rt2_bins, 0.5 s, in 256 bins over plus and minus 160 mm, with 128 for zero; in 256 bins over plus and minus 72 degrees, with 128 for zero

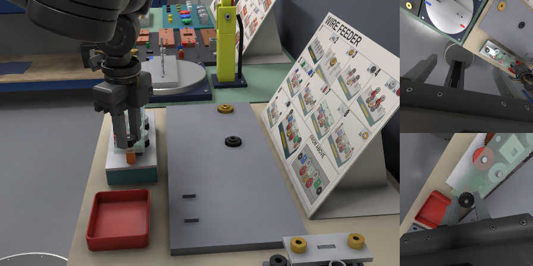R 346 -365 100, 0 -1 -100, 82 58 -1, 29. L 457 -10 447, 0 0 -100, 0 -100 0, 110. Camera 196 -1110 504, 33 82 -47, 93 -38 -2

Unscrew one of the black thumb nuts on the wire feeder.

0 128 128 128 128 128 128 152 128 128 128 128 128 128 0
